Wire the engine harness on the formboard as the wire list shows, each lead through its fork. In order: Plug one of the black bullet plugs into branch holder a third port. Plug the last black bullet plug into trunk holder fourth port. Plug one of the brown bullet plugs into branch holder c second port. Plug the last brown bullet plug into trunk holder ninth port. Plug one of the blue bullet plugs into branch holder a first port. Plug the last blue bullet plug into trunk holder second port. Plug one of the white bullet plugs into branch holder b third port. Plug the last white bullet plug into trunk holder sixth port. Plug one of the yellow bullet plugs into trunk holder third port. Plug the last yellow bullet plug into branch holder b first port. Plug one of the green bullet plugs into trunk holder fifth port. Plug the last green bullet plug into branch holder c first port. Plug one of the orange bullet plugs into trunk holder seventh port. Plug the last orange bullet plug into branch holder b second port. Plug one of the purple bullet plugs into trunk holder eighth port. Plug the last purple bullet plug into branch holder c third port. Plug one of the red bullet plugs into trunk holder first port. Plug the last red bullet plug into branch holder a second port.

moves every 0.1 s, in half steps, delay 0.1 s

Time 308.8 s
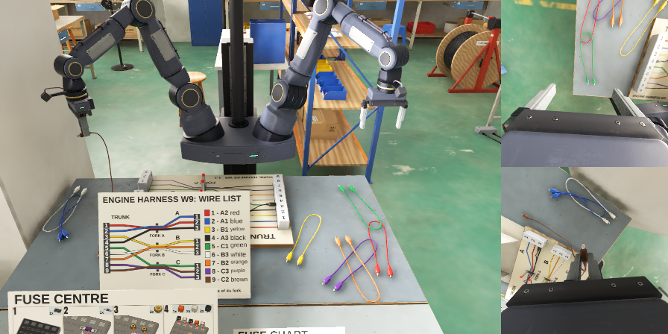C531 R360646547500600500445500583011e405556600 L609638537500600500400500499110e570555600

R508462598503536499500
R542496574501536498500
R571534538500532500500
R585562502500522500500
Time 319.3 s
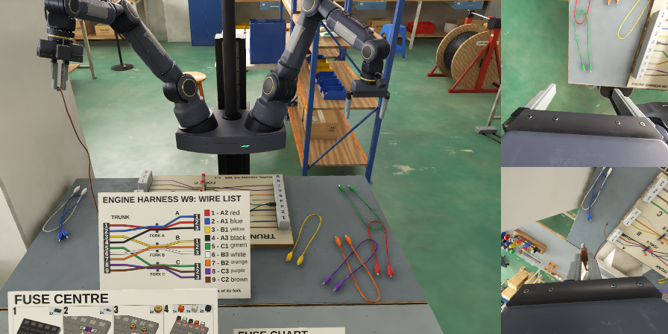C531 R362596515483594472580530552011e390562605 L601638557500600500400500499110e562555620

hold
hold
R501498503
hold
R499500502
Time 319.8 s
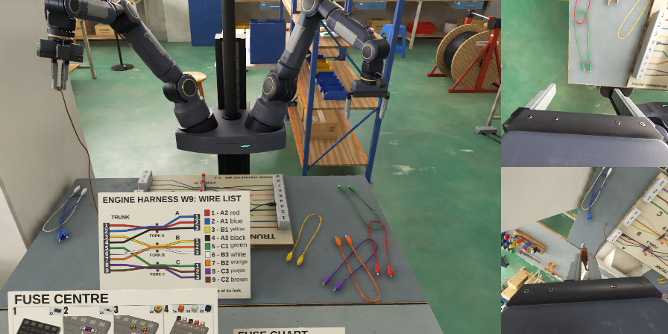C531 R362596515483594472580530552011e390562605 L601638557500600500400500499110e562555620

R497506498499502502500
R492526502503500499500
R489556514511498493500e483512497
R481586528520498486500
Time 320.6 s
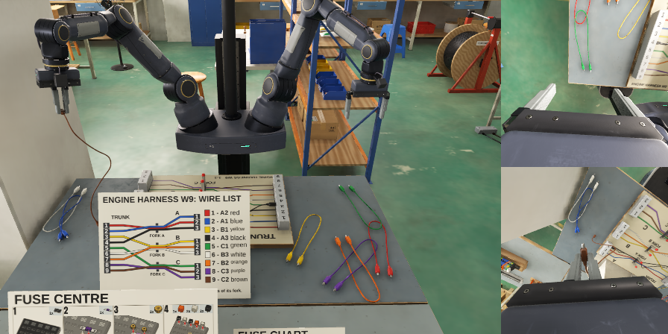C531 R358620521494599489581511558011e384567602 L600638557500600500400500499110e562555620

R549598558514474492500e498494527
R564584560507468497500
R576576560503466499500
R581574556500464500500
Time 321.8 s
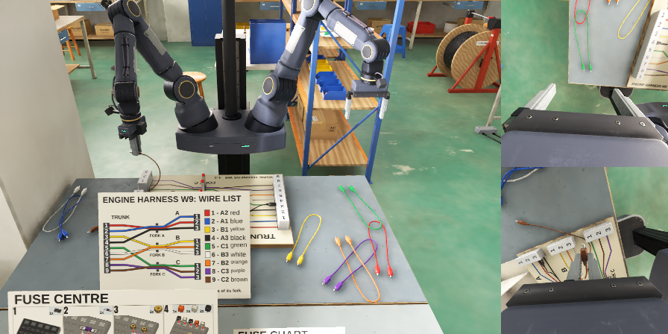C531 R401676558499600500521500598011e387562611 L601638557500600500400500499110e562555620

R558594551500470500500
R541604541500478500500
R519606526498486499500e457574401
R503592514e461576418
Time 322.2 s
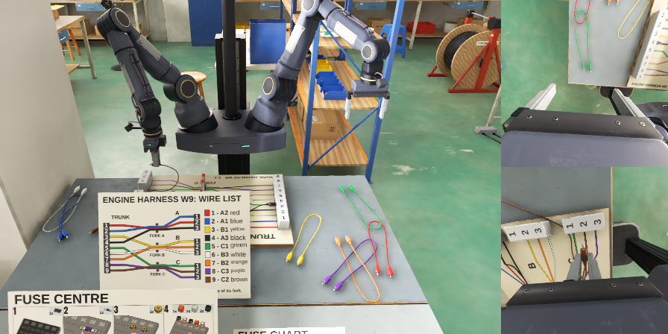C531 R412696567500600500502500600011e379574593 L601638557500600500400500499110e562555620

R494566506500498500500
R493538500
hold
R499502502
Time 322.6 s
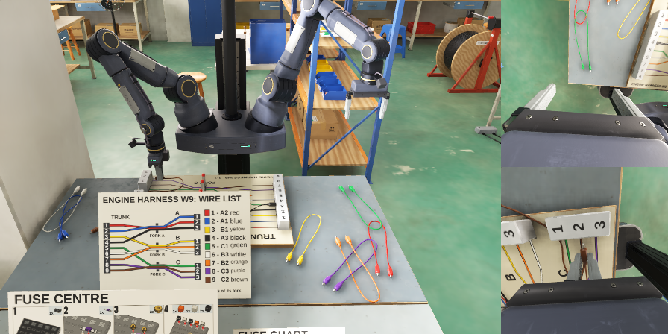C531 R411709568500600501500499600011e375583585 L600638557500600500400500499110e562555620

hold
hold
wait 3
R500498500
hold
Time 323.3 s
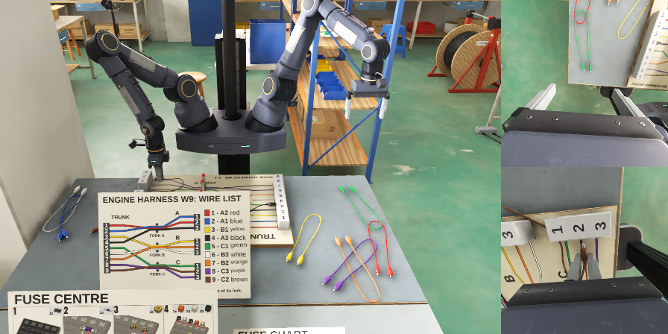C531 R411709568500600500500500600011e375583585 L601638557500600500400500499110e562555620

hold
R499500502
hold
R497498501
R488498500
R480498498500498500500
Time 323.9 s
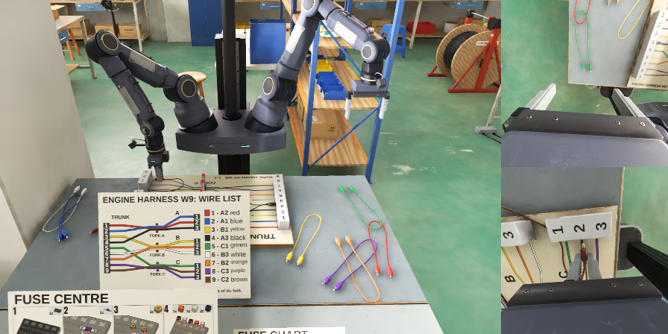C531 R411709568500600500500500600011e375583585 L601638557500600500400500499110e562555620

R479498499
R481498500
R481498500
R478498501
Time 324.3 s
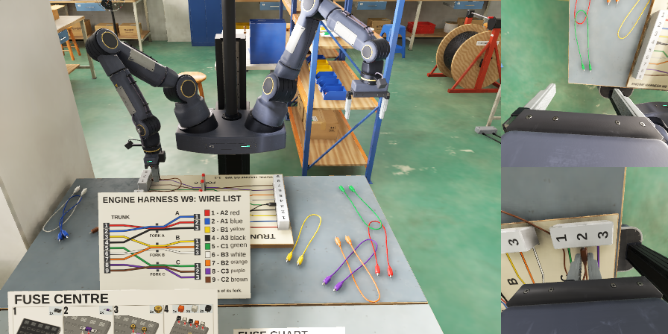C531 R408709567501600501499499600011e374582588 L601638557500600500400500499110e562555620

R474500501
R471500501
hold
hold
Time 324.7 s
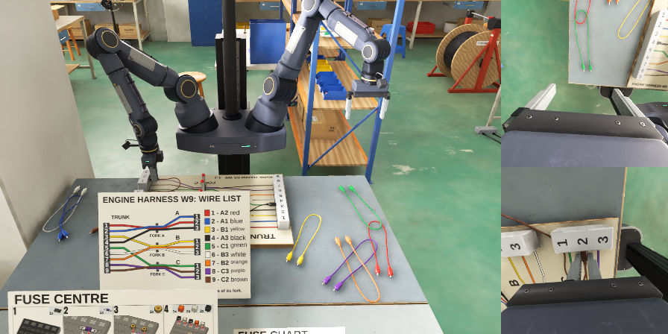C531 R406709567502600500499500600011e374582589 L601638557500600500400500499110e562555620

R486500501
R490500501
R493500500
R496500500
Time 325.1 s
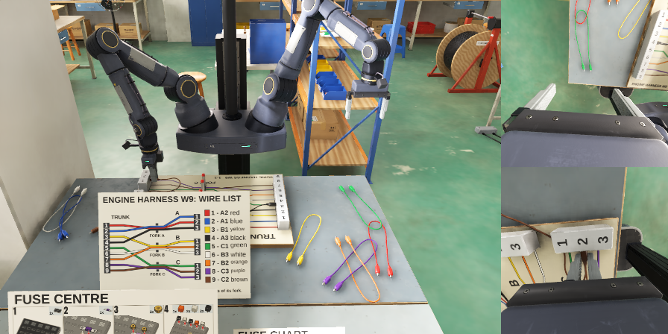C531 R406709567502600500499500600011e374582588 L601638557500600500400500499110e562555620

R496500500
hold
hold
R499500502500500500500
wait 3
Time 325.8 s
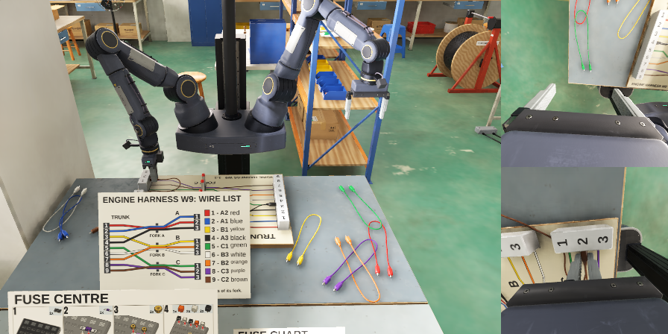C531 R406709567501600501499499600011e374582588 L601638557500600500400500499110e562555620

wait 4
R499500502500500500515
R501500503500500500512
hold
hold
R500492500
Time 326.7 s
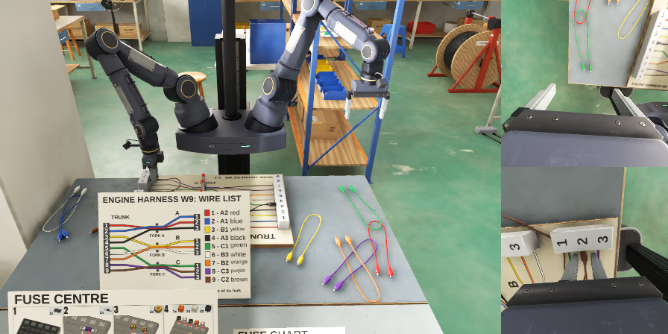C531 R406709567501600501499499600023e374582588 L601638557500600500400500499110e562555620

R500472500499500502500
R499446497
R496420491499496502500
R491408480500490500500
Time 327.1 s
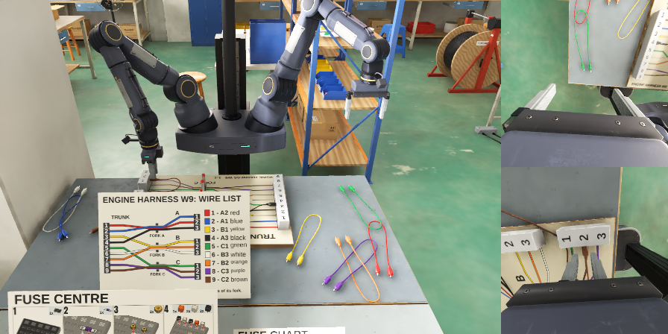C531 R406701566500600500499500600023e377577592 L601638557500600500400500499110e562555620

R475420452498480499500
R458446426499470497500e491500523
R443474409501464498500e467530489
R437496403500462500500e457548467
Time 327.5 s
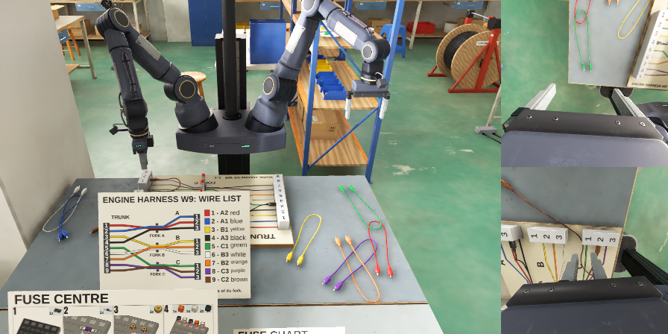C531 R398686552500600500479500598023e379571602 L601638557500600500400500499110e562555620

R437504403500460500500e458554458
R437504406500460500500e460558457
R439502404499460502500e466560456
R438504402499460502500
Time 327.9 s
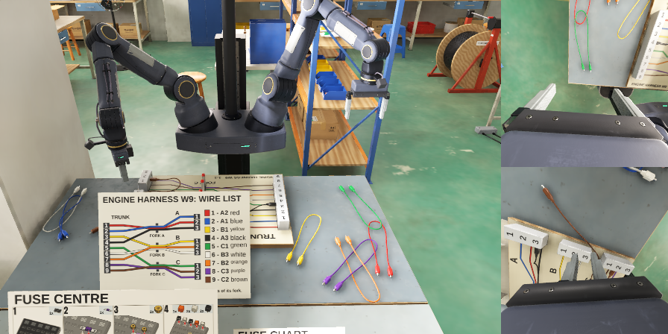C531 R387687534501600501455500589023e372580596 L601638557500600500400500499110e562555620

R439510404499462502500
R443518409499462502500
R447532417499466502500
R456542429499472502500
